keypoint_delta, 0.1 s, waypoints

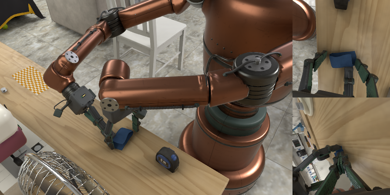R -132 692 520, 65 58 -49, -46 81 35, 0. L -85 697 516, 1 100 1, -75 1 -66, 96. Camera 1466, -1 71 71, 100 1 0

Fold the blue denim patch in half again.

R496489501498502498498502499 L500503501504501504498499497
